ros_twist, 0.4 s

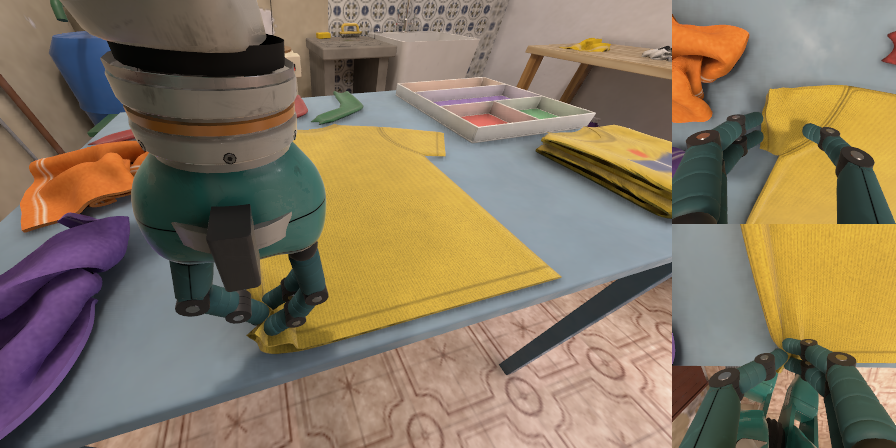R 267 103 37, -4 8 -100, 50 -86 -9, 0, tips 0 -5 141, 12 6 144, -12 6 144. L 521 345 71, 0 1 -100, 85 -53 -1, 43, tips 0 29 147, 12 -31 148, -12 -31 147. Base. Head 14 43. Camera 188 21 227, 71 18 -68, 25 -97 0

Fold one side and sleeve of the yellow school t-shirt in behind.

right_twist: {linear: {x: 0.000, y: 0.000, z: 0.000}, angular: {x: 0.00, y: 0.00, z: 0.00}}
right_gripper: {position: 0.000}
right_thumb: {thumb_x: 0.000, thumb_y: 0.000, thumb_z: 0.000}
right_index: {index_x: 0.000, index_y: 0.000, index_z: 0.000}
right_middle: {middle_x: 0.000, middle_y: 0.000, middle_z: 0.000}
left_twist: {linear: {x: 0.000, y: -0.002, z: 0.001}, angular: {x: -0.01, y: -0.01, z: 0.02}}
left_gripper: {position: 0.070}
left_thumb: {thumb_x: 0.000, thumb_y: 0.010, thumb_z: -0.001}
left_index: {index_x: 0.000, index_y: 0.000, index_z: 0.000}
left_middle: {middle_x: 0.000, middle_y: 0.000, middle_z: 0.000}
cmd_vel: {linear: {x: 0.000, y: 0.000}, angular: {z: 0.000}}
head: {pan: 0.00, tilt: 0.00}
